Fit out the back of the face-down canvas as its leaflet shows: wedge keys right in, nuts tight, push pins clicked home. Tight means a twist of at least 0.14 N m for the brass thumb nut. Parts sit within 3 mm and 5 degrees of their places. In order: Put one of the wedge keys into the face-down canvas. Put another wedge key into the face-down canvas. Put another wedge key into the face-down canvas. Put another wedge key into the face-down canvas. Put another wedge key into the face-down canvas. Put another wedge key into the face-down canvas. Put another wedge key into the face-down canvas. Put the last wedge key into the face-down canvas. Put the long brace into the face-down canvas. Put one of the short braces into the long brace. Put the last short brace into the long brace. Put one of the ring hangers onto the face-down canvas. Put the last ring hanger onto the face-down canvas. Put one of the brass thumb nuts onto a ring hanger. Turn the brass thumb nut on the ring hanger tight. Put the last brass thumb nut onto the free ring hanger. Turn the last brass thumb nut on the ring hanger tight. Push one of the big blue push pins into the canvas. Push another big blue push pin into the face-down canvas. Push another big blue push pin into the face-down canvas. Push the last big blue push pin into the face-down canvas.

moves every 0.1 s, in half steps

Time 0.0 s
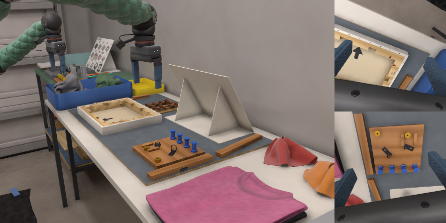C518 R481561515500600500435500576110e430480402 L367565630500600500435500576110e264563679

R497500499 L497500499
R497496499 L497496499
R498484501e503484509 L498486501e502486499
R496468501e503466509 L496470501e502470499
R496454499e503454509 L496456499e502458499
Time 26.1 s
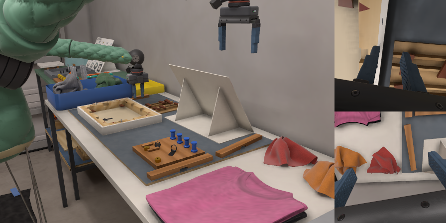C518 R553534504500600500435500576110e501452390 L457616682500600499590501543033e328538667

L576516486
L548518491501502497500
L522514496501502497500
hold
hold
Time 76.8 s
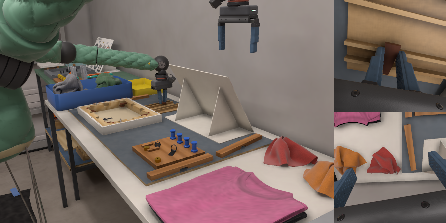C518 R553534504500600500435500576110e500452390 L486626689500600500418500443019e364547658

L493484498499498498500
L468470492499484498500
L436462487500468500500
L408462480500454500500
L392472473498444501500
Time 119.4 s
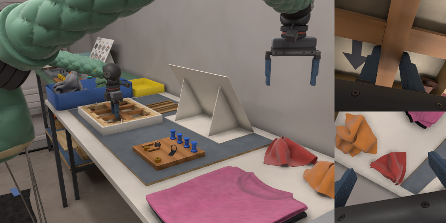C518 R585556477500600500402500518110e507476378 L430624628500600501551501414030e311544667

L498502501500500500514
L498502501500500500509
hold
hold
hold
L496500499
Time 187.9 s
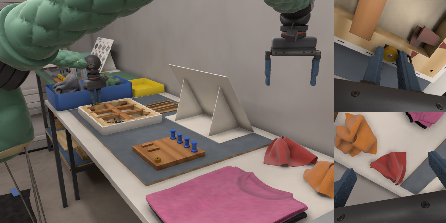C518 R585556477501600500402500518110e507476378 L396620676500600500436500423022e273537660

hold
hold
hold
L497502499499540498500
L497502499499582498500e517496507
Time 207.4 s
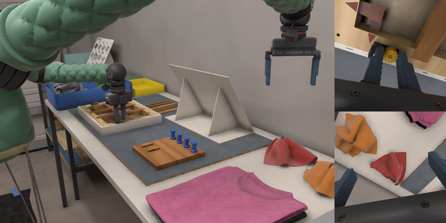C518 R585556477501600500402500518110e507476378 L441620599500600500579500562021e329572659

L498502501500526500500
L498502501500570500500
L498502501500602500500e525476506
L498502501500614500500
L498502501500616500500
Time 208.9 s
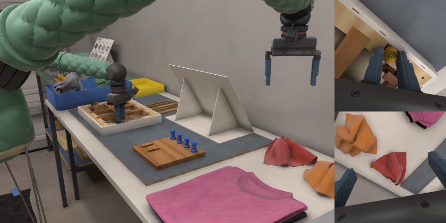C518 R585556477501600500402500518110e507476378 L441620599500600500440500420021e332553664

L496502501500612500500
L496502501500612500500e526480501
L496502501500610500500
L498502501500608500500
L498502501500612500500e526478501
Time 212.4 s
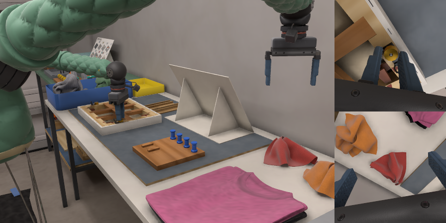C518 R585556477500600500402500518110e507476378 L441618599500600500482500402025e332553665

L498502501500390500500
L498500501500388500500e516526492
L496500501500386500500
L496502499500382500500
L497504499500384500500e516530490
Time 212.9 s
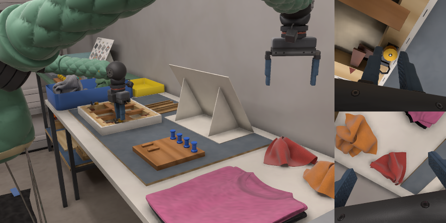C518 R585556477500600500402500518110e507476378 L441618599500600500576500436025e331560663

L498502501500384500500
L498500501500386500500
L497502499500386500500
L497502499500384500500e516528490
L496502501500384500500
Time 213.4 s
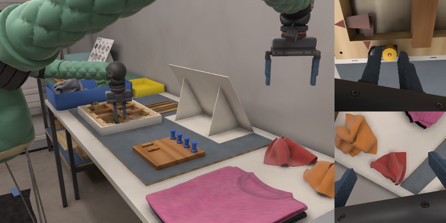C518 R585556477500600500402500518110e507476378 L441618599500600500594500535025e329567661

L498504501500410500500
L497512499500454500500
L497512499
hold
L496502501500500500500
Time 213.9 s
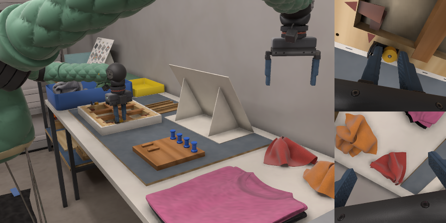C518 R585556477500600500402500518110e507476378 L441620599500600500579500561025e329570660

hold
hold
L497502499500500500487
L497502499500508500500
L496502499500548500500
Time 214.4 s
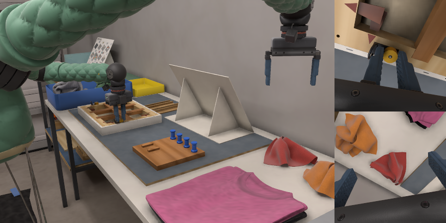C518 R585556477501600500402500518110e507476378 L441620599500600500582500557021e329570660

L496502499500590500500
L496502499500612500500e525474506
L496502499500616500500
L496502499500618500500
L496502499500614500500e524474506
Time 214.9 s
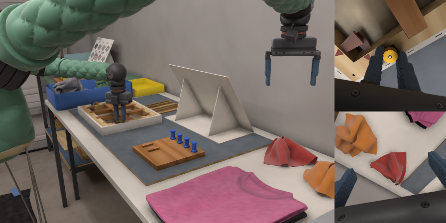C518 R585556477500600500402500518110e507476378 L441620599500600500591500459021e330564662

L496502499500614500500
L496502499500614500500
L496502499500616500500
L496502499500614500500e525476504
L496502499500614500500
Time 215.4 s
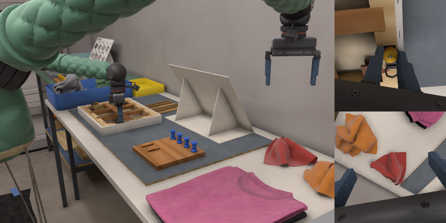C518 R585556477501600500402500518110e507476378 L441620599500600500509500400021e332556664

L496502499500616500500
L496502499500614500500e524478502
L496502499500614500500
L496502501500610500500
L496502501500610500500
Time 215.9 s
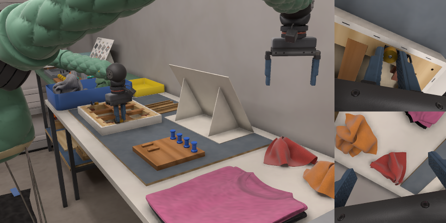C518 R585556477501600500402500518110e507476378 L441620599500600500419500442021e333550665

L496502501500610500500e526478501
L496502501500608500500
L496502501500608500500
L496502501500612500500
L496502501500612500500e527482499
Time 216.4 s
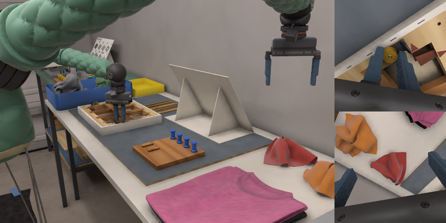C518 R585556477500600500402500519110e507476378 L441620599500600500408500538021e334544666

L496502501500610500500
L496502501502610499500
L496502501500610500500e527482499
L496502501500608500500
L496502501500610500500
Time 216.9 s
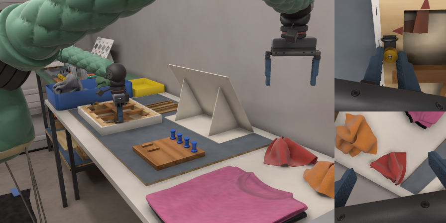C518 R585556477500600500402500518110e507476378 L441620599500600500483500599021e336539666

L496502501500612500500e527480499
L496502501500604500514
L496502501502566499504
hold
L497494499500504500500
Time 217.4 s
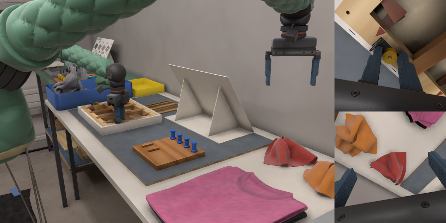C518 R585556477500600500402500518110e507476378 L441620599500600500542500591025e337535667

L499488498500492500500
L500490500500454500500
L498496501500414500500
L496500501500392500500e516516496
L496502499499392498500
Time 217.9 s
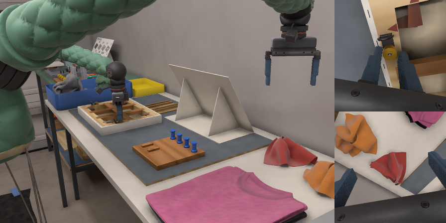C518 R585556477500600500402500518110e507476378 L441618599500600500480500598025e336536667

L497502499499390498500
L497502499500390500500
L498502501500390500500e516520496
L498502501500392500500
L496502501500390500500
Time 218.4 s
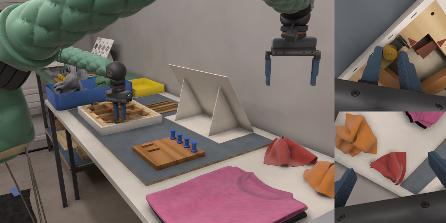C518 R585556477500600500402500518110e507476378 L441618599500600500407500536025e335541666

L496502501500388500500
L498500501499390498500e513522495
L497500499499390498500
L496500499500392500500
L496502501500390500500
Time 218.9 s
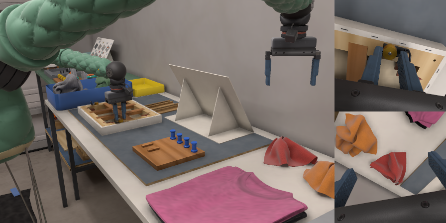C518 R585556477500600500402500518110e507476378 L441618599500600500421500439025e333547665

L498502501500390500500e517522494
L498502501500392500500
L498502501500390500500
L498502501500390500500
L496502499500388500500e514526493
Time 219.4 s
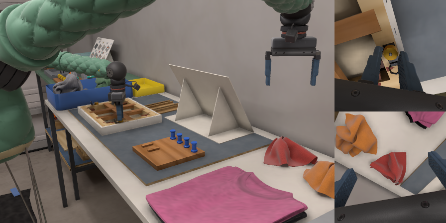C518 R585556477500600500402500518110e507476378 L441618599500600500510500400025e332553664

L496502499502384499500
L497502499502384499500
L498500501500384500500e516526492
L498502501500384500500
L498502501499384498500
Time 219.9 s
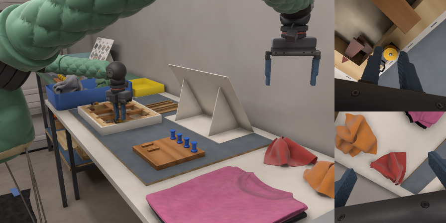C518 R585556477500600500402500518110e507476378 L441618599500600500592500461025e331559663

L497502499499384498500
L496500501500386500500e514528491
L498502501500386500500
L498502501500390500500
L497508499500426500500
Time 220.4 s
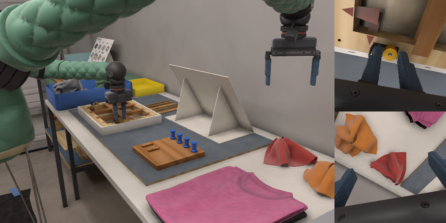C518 R585556477500600500402500518110e507476378 L441618599500600500586500551025e329567661

L497512499
L496512499500496500500
L496506501500500500500
hold
hold
L497500499500500500487
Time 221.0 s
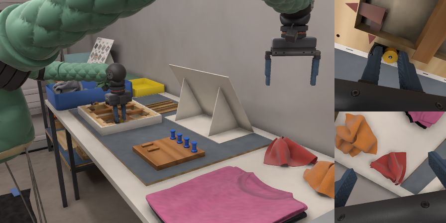C518 R585556477501600500402500518110e507476378 L441620599500600500579500562025e329569660

L499498498500508500500
L500500500500548500500e524488502
L500500500500590500500
L498500501500610500500
L497500499500616500500e524474506
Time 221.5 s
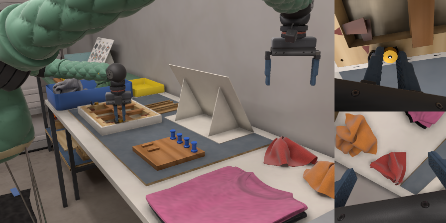C518 R585556477501600500402500518110e507476378 L441620599500600500599500513021e330565661

L497500499500618500500
L497500499500618500500
L497500499500616500500e525472506
L497500499500614500500
L496500499500618500500
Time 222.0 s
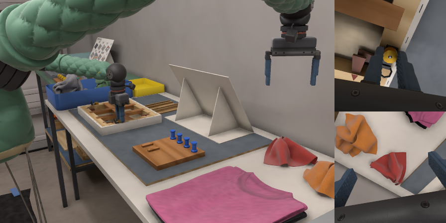C518 R585556477501600500402500518110e507476378 L441620599500600500549500413021e331557664

L496500499500616500500
L496500499500614500500e526478501
L496500501500616500500
L496500501500614500500
L496500501500614500500e526480501
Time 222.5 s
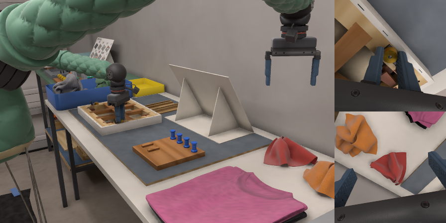C518 R585556477501600500402500519110e507476378 L441620599500600500448500414021e333551665

L496500501500612500500
L496500501500610500500
L496500501502610499500e527482499
L496500501502610499500
L496500501500610500500
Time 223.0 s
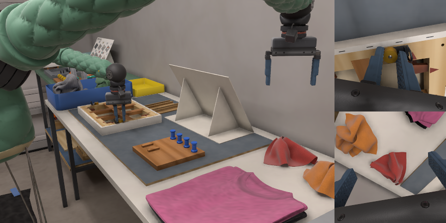C518 R585556477501600500402500518110e507476378 L441620598500600500400500498021e334545666

L499500503500612500500e526478501
L499500503500610500500
L499500503502610499500
L499500503502610499500
L499500503500612500500e527480499
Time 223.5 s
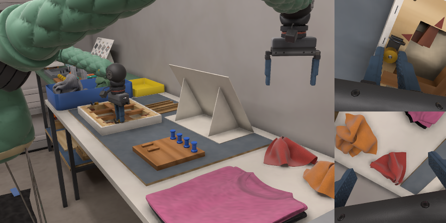C518 R585556477500600500402500518110e507476378 L441620599500600500445500584021e335540666

L498500501500612500500
L498500501502612499500
L498500501502610499500e529480498
L498500501500602500515
L498500501500566500504
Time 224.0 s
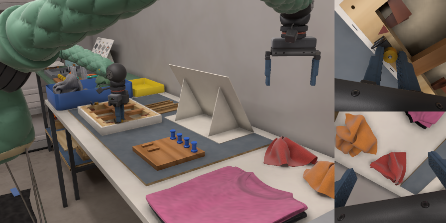C518 R585556477500600500402500518110e507476378 L441620599500600500532500595021e337534667

hold
L498494501
L498488501499492498500
L498490501499454498500
L498496501500412500500
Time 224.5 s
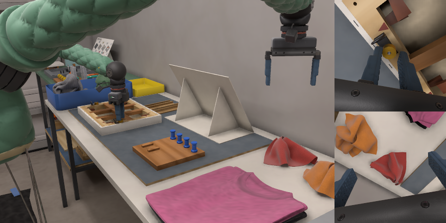C518 R585556477501600500402500519110e507476378 L441618599500600500520500598025e337534667

L497502499500392500500e520518495
L498502501500390500500
L496502499500388500500
L496502499500386500500
L498500501500386500500e516520496
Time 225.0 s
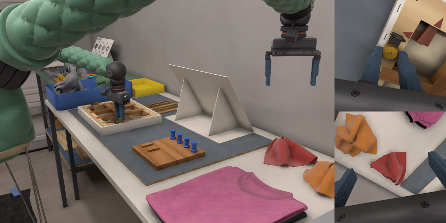C518 R585556477500600500402500519110e507476378 L441618599500600500426500567025e336539666

L498502501500390500500
L498502501500390500500
L496502501499388498500
L496500501499388498500e511520496
L497502499500386500500
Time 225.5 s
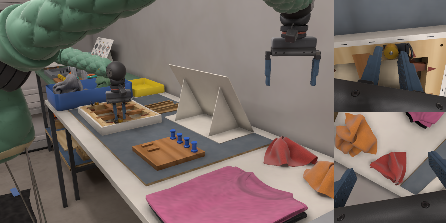C518 R585556477501600500402500519110e507476378 L441618599500600500405500470025e334544666

L497502499500388500500
L497502499500390500500
L496500501500388500500e514526493
L498502501500388500500
L498502501500388500500e517522494
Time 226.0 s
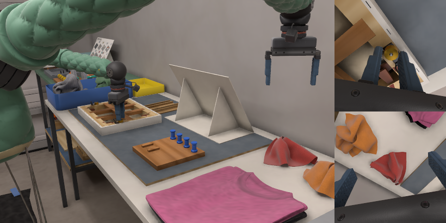C518 R585556477501600500402501518110e507476378 L441618599500600500477500403025e333550665

L496502499500388500500
L498500501502386499500
L498502501500386500500
L498502501500386500500e514526493
L496502501500388500500
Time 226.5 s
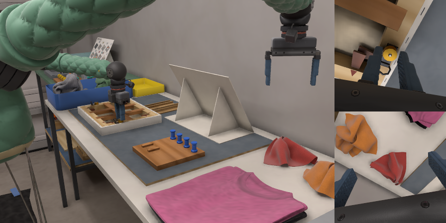C518 R585556477500600500402500518110e507476378 L441618599500600500564500424025e332556664

L498500501500388500500
L496504499500396500500
L497508499502434499500e517520494
L496512499e520510495
L498510501500496500500e520504497
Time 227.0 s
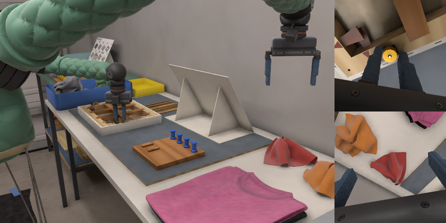C518 R585556477500600500402500518110e507476378 L441620599500600500599500484025e331561663

hold
hold
hold
L496500499500500500487
L495498498500508500500
L497500497500546500500
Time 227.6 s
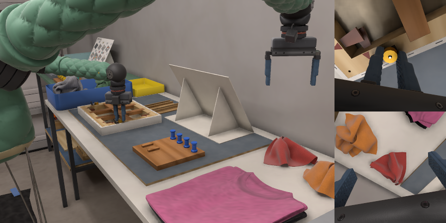C518 R585556477500600500402500518110e507476378 L441620599500600500598500478021e331560663

L497500499499588498500
L497500499499610498500
L496500499500616500500e525474504
L496500499500614500500
L496500499500614500500
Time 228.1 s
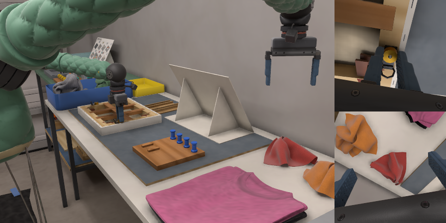C518 R585556477500600500402500519110e507476378 L441620599500600500535500406021e332555664

L496500499500612500500
L496500499500614500500e527474503
L496500499500614500500
L496500499500614500500
L496500501502614499500
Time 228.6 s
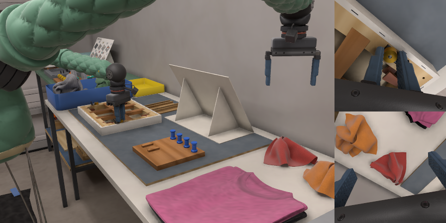C518 R585556477500600500402500518110e507476378 L441620598500600500437500422021e333549665

L496500501502614499500e528476501
L496500501502614499500
L496500501500616500500
L496500501500612500500
L498500501500500500500
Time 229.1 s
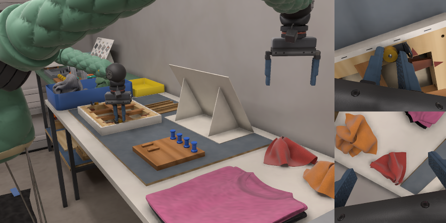C518 R585556477500600500402500518110e507476378 L441620599500600500400500507022e334543666

L497502499
hold
hold
hold
L498502501500506500500
L497502499500540500500e523488500
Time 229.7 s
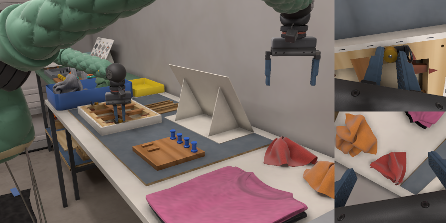C518 R585556477501600500402500518110e507476378 L441620598500600500401500485021e334545666

L497502499499580498500
L498502501499598498500
L498500501500604500500
L498500501502602499500e527482499
L497500499501596497514
